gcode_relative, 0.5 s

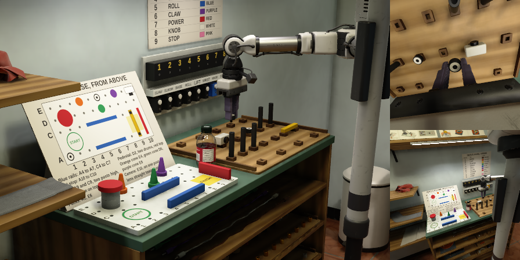R 741 118 101, 0 0 -100, -44 90 0, 24. Base. Camera -830 1109 568, 85 -46 -27, -48 -88 1

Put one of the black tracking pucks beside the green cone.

G91 G1 X-36.6 Y106.1 Z28.0 A0.0 B0.0 C0.0 S0.0
